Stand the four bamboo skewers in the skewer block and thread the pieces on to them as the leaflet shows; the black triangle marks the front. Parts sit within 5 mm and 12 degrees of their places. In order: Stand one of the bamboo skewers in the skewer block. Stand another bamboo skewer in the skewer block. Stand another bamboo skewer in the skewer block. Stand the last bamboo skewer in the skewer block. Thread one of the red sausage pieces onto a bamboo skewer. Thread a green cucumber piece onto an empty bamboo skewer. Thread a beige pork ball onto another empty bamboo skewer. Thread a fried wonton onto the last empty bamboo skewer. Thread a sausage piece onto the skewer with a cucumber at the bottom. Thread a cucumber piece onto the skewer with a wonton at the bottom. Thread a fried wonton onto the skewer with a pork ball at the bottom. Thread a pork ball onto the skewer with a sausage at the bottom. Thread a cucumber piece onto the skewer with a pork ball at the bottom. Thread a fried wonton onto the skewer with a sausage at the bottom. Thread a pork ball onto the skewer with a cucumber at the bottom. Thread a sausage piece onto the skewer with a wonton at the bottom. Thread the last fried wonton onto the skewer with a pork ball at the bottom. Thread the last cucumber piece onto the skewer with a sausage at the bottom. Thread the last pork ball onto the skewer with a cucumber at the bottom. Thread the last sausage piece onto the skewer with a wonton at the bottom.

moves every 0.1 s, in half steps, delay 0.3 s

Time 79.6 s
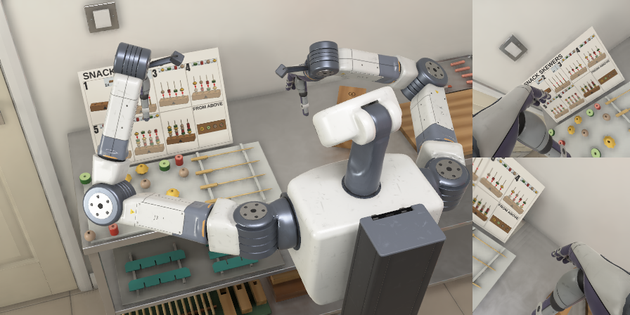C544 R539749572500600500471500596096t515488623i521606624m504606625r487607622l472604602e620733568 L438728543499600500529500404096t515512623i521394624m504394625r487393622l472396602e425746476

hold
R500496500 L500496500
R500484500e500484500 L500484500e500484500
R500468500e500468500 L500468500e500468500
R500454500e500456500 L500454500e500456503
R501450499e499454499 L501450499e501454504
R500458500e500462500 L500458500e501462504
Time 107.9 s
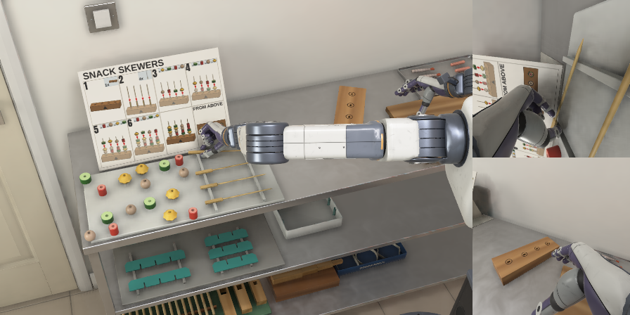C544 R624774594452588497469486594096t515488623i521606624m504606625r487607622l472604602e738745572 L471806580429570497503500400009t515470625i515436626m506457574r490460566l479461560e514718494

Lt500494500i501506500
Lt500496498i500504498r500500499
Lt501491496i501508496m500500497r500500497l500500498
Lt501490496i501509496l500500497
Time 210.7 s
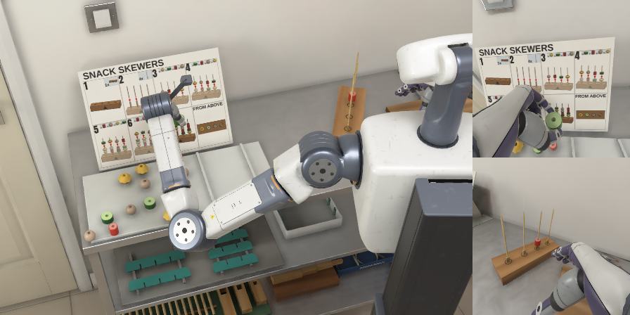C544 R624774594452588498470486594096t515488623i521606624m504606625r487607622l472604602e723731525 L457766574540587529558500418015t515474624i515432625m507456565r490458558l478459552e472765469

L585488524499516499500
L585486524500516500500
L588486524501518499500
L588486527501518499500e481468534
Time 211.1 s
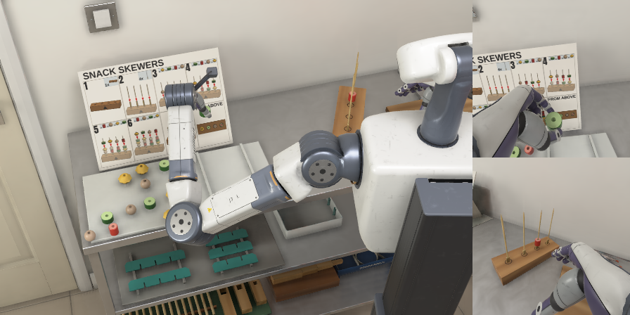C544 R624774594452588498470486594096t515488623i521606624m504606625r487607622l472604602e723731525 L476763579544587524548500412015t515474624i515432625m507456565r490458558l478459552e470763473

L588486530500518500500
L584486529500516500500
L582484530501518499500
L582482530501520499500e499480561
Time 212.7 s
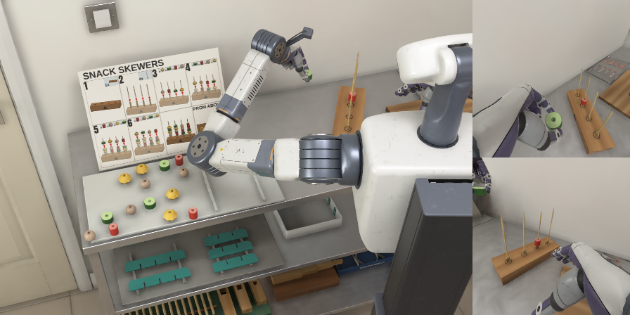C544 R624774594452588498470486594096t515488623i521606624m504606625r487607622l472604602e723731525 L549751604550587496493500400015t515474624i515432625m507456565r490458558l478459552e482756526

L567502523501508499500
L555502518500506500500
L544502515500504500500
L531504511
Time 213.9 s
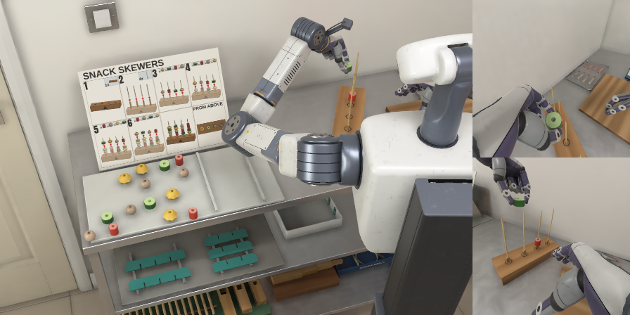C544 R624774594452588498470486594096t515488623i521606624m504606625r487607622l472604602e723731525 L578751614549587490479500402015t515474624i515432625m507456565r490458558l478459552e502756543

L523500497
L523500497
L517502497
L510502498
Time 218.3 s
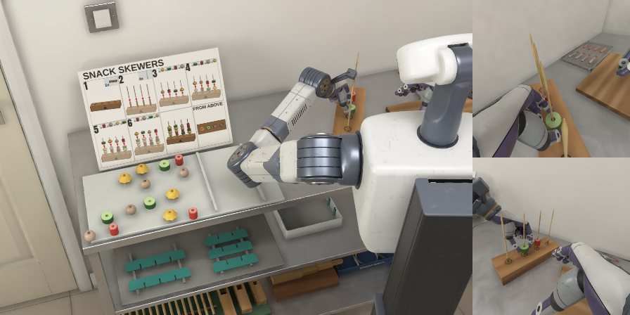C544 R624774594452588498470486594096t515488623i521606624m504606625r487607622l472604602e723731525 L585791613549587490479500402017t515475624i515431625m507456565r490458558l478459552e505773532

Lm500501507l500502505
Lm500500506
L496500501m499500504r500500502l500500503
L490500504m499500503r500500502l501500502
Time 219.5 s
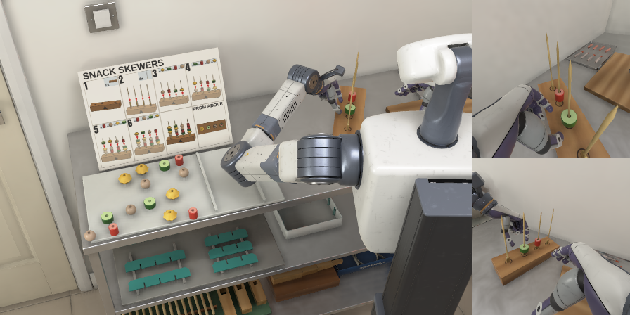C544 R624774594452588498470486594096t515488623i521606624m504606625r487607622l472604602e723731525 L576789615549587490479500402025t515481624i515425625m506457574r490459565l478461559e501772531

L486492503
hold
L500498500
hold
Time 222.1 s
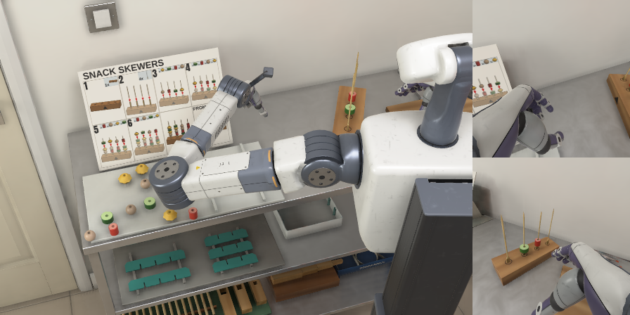C544 R624774594452588498470486594096t515488623i521606624m504606625r487607622l472604602e723731525 L513772590548587515528501404025t515481624i515426625m506456574r490460566l479461560e461743485

L424504446499480501500
L426504444500480500500
L426506444499482499500
L429508442497482500500
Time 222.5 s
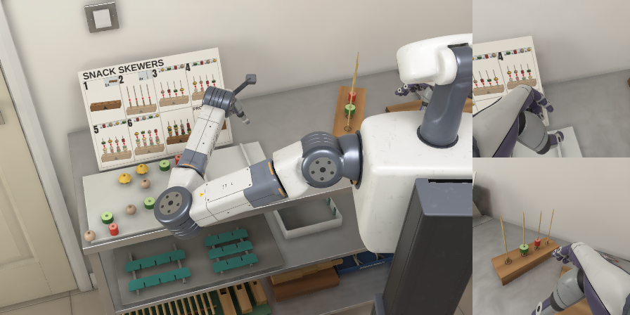C544 R624774594452588498470486594096t515488623i521606624m504606625r487607622l472604602e723731525 L498772581545587521542500409025t515481624i515426625m506456574r490460566l479461560e466754470

L431508441499482501500
L433506440500484500500
L431506439500484500500
L431506439499484501500
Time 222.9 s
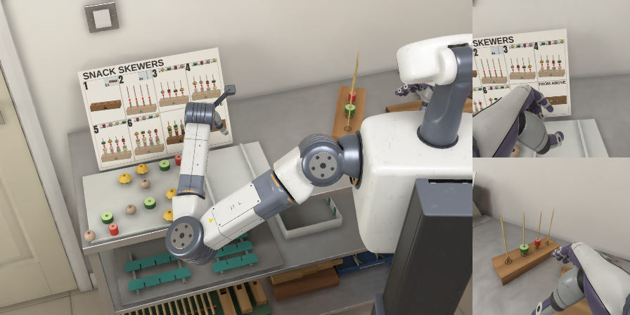C544 R624774594452588498470486594096t515488623i521606624m504606625r487607622l472604602e723732525 L482772569542587527554500416025t515481624i515426625m506456574r490460566l479461560e473762457

L430506437497484500500e528504457
L430506440499484499500
L431508441500484500500
L433508443500484500500
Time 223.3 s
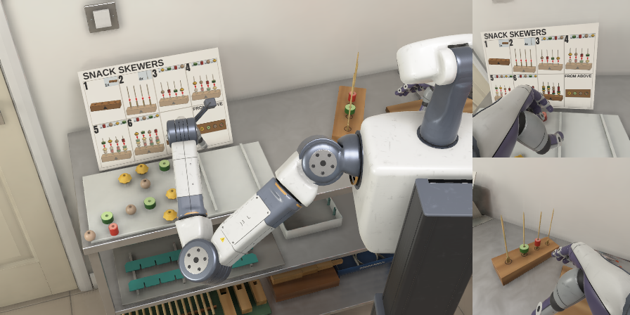C544 R624774594452588498470486594096t515488623i521606624m504606625r487607622l472604602e723732525 L467773556538587532564500423025t515481624i515426625m506456574r490460566l479461560e480767447

L431508441500484500500
L431510441500486500500
L431510439499486501500
L430512437499484501500
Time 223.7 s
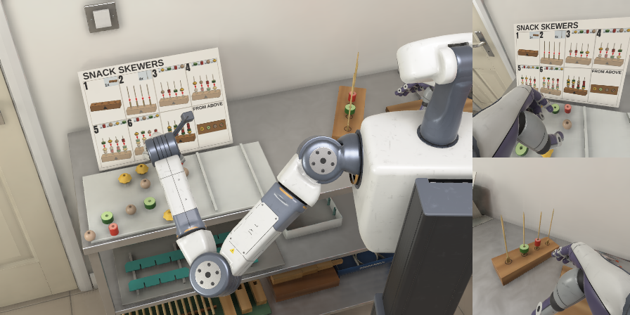C544 R624774594452588498470486594096t515488623i521606624m504606625r487607622l472604602e723731525 L452775543534587536573500432025t515481624i515426625m506456574r490460566l479461560e486768440

L431512439500484500500
L431512436500486500500
L431512436500486500500
L433514440499486501500e498490487
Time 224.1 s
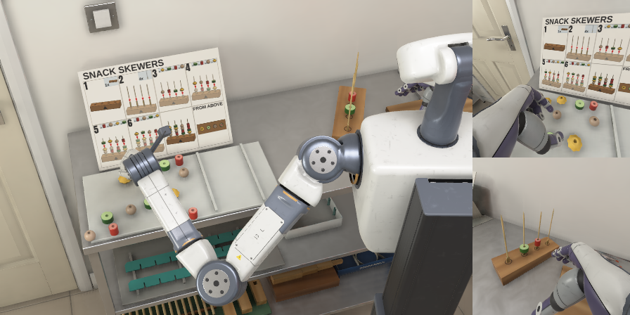C544 R624774594452588498470486594096t515488623i521606624m504606625r487607622l472604602e723731525 L437777530530587540580500440025t515481624i515426625m506456574r490460566l479461560e489768436

L434516441499488501500
L438518443500488500500
L438520443500488500500
L438526446499490501500
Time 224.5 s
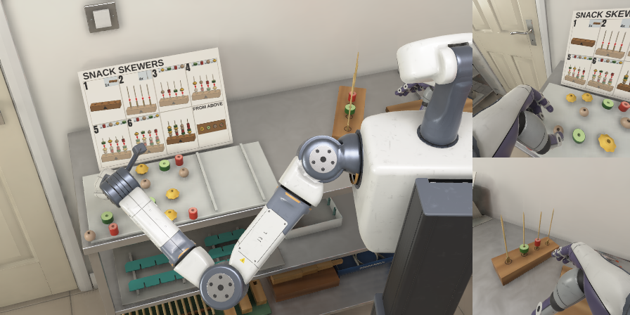C544 R624774594452588498470486594096t515488623i521606624m504606625r487607622l472604602e723731525 L422780516526587543586500449025t515481624i515426625m506456574r490460566l479461560e490767433

L441532451499490501500
L447538457500492500500
L457540467500494500500
L467538474
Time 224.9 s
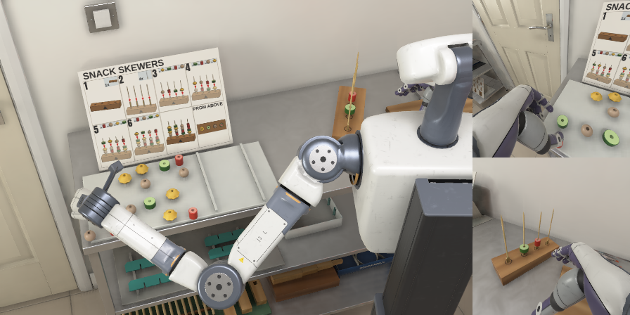C544 R624774594452588498470486594096t515488623i521606624m504606625r487607622l472604602e723731525 L408784504522587545590500456025t515481624i515426625m506456574r490460566l479461560e488766433

L477536483499498501500
L484530490
L491522494
L496514499
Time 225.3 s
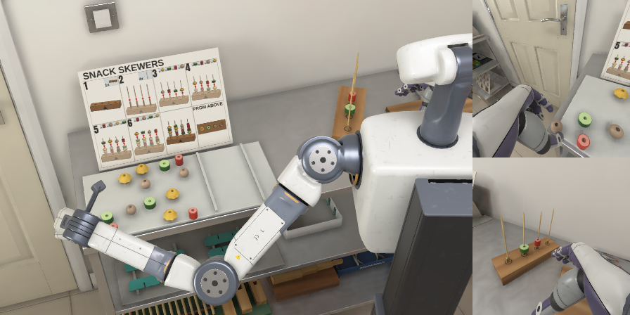C544 R624774594452588498470486594096t515488623i521606624m504606625r487607622l472604602e723731525 L398793496521586546592499460025t515481624i515426625m506456574r490460566l479461560e486766436

L499508499
hold
hold
hold
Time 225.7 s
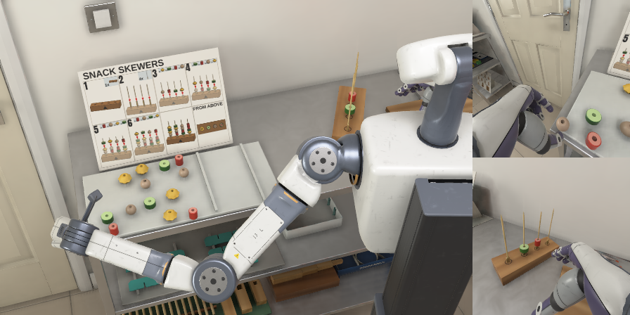C544 R624774594452588498470486594096t515488623i521606624m504606625r487607622l472604602e723731525 L396798495520587546592500460025t515481624i515426625m506456574r490460566l479461560e486767438

L500502503
L501506504
L502510507
L504514510
L504518513
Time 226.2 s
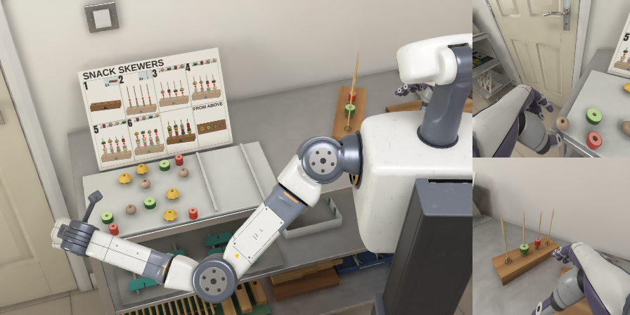C544 R624774594452588498470486594096t515488623i521606624m504606625r487607622l472604602e723731525 L396798495520587545592500461025t515481624i515426625m506456574r490460566l479461560e486767438

L504520513
L504518510
L504516507
L504512504
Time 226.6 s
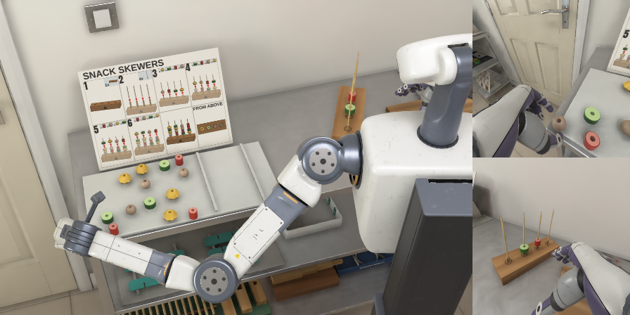C544 R624774594452588498470486594096t515488623i521606624m504606625r487607622l472604602e723731525 L397802497520587545592500461025t515481624i515426625m506456574r490460566l479461560e486768439

L503508503
hold
hold
hold
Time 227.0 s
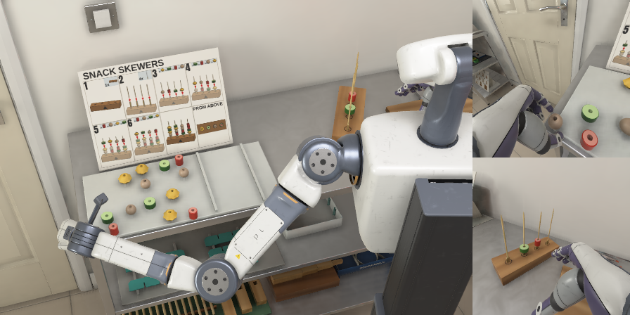C544 R624774594452588498470486594096t515488623i521606624m504606625r487607622l472604602e723731525 L397805498520587545592500461025t515481624i515426625m506456574r490460566l479461560e487770440

Lt500495500i500504500
hold
Li500504500
Lt500497500i500504500
Lt500497500i500504500
Li500504500
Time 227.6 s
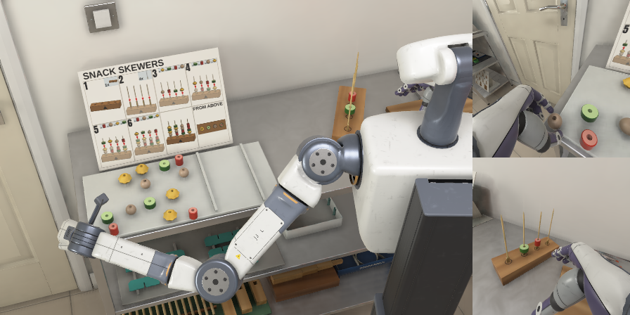C544 R624774594452588498470486594096t515488623i521606624m504606625r487607622l472604602e723731525 L398805499520587545592500461019t515476624i515429625m506457574r490460566l479461560e487770440

Lt500497500i500504500
Lt500497500i500504500
Lt500497500i500505500
Lt500499500i500502499
Lt500496499i500505498m500500497r500499498l500500498
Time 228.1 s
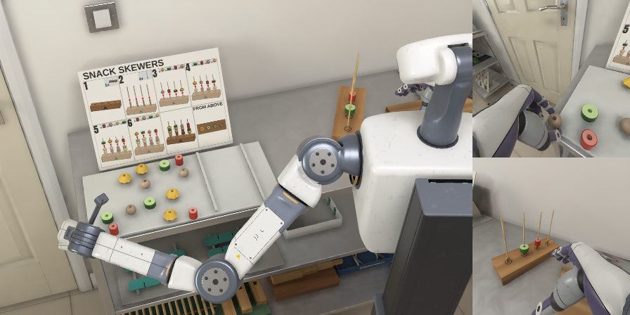C544 R624774594452588498470486594096t515488623i521606624m504606625r487607622l472604602e723731525 L398805499520587545592500461014t515474624i516433625m506457574r490460566l479461560e487770440

Lt500495499r500500497
Lt500493499i500505499m500500497l501500497
Lm500500497r500500497
Lm500500497r500500497l501500498
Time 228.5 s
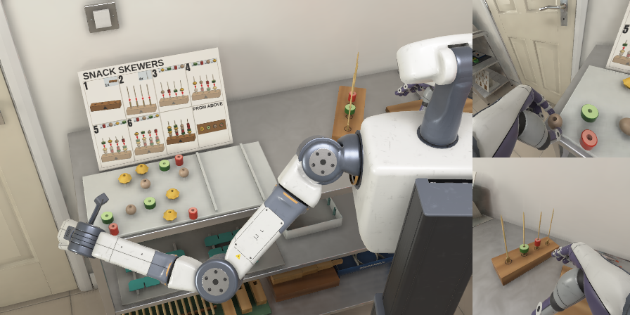C544 R624774594452588498470486594096t515488623i521606624m504606625r487607622l472604602e723731525 L398805499520587545592500461013t515473624i516435625m506456574r490460566l479461559e487770440

Lt500495499i501506499m500500497l500500498
Lm500500497r500499498
L500498500
L499496501r500499498l500499499
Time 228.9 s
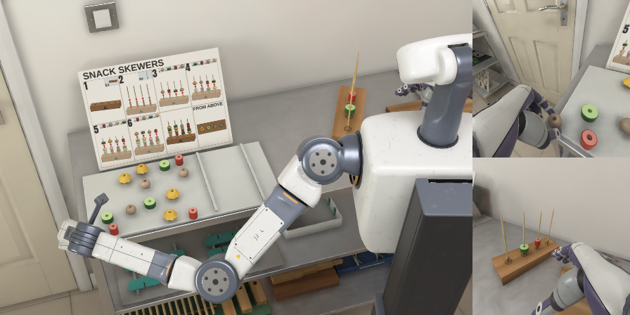C544 R624774594452588498470486594096t515488623i521606624m504606625r487607622l472604602e723731525 L398805499520587545592500461011t515472624i515435625m506456569r490460562l479461556e487770440

L500492503
L501490504
L501490504
L503490506
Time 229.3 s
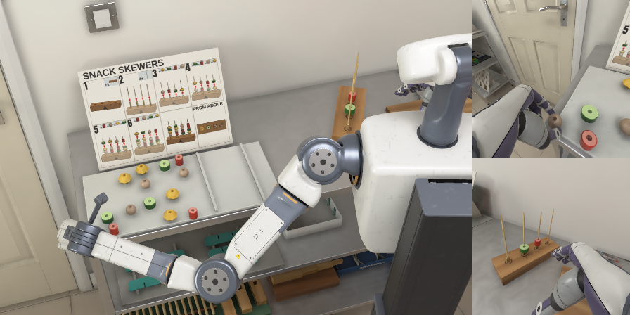C544 R624774594452588498470486594096t515488623i521606624m504606625r487607622l472604602e723731525 L397804499520587545592500461011t515472624i515435625m506456566r490459560l479460554e487770440

hold
L500498503
hold
hold
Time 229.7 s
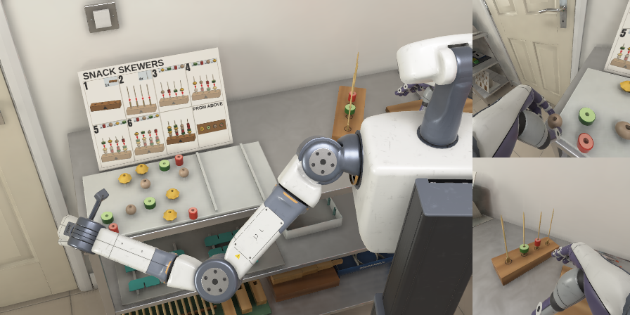C544 R624774594452588498470486594096t515488623i521606624m504606625r487607622l472604602e723731525 L398802500520587545592500461011t515472624i515435625m506456566r490459559l478460554e487770440

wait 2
Le506518520
Le509532537
Le508534541
Le505528541
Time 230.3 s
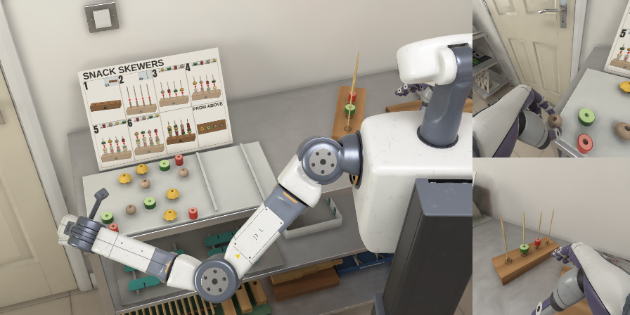C544 R624774594452588498470486594096t515488623i521606624m504606625r487607622l472604602e723731525 L398802500520587545592500461011t515472624i515435625m506456566r490459559l478460554e487769440

L500492500
L501482499e500502508
L503470500
L504462501
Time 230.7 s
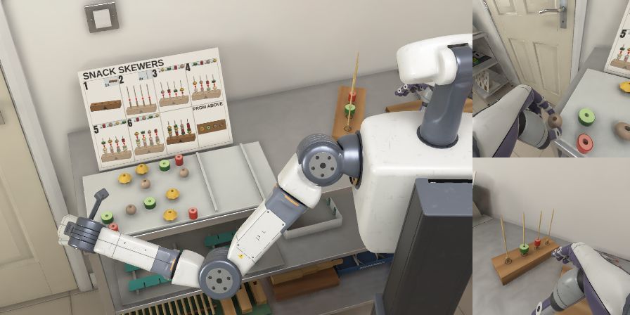C544 R624774594452588498470486594096t515488623i521606624m504606625r487607622l472604602e723731525 L398802500520587546592500461011t515472624i515435625m506456566r490459559l478460554e488776448

L509458508500502500500
L516456518500504500500
L529456536500508500500
L540456550500514500500
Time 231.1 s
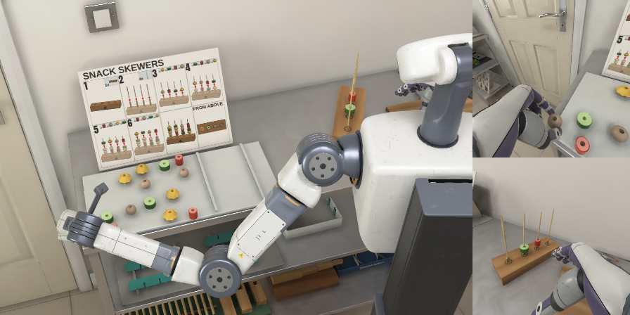C544 R624774594452588498470486594096t515488623i521606624m504606625r487607622l472604602e723731525 L398796500520587545592500461011t515472624i515435625m506456566r490459559l478460554e488776449

L550458566501518499500
L556462574501520499500
L562466577500520500500
L565470577500520500500
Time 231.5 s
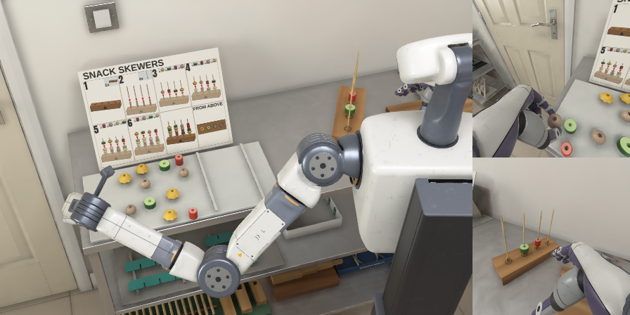C544 R624774594452588498470486594096t515488623i521606624m504606625r487607622l472604602e723731525 L404787507522587544589500455011t515472624i515435625m506456566r490459559l478460554e487775448

L566474573501520499500
L563476570501520499500
L563476564500518500500
L564476560500518500500
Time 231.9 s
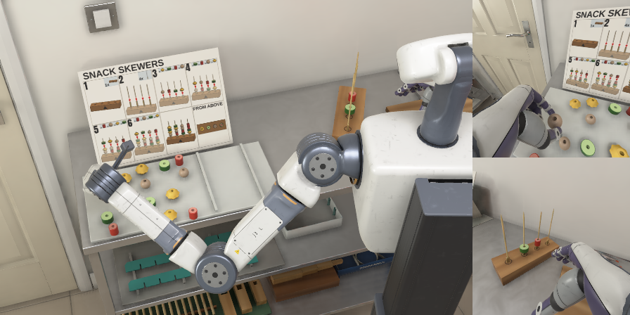C544 R624774594452588498470486594096t515488623i521606624m504606625r487607622l472604602e723731525 L418779524528587540582500443011t515472624i515435625m506456566r490459559l478460554e486775451

L567476557501516499500
L569480556501516499500
L570482554500516500500
L570482554500516500500
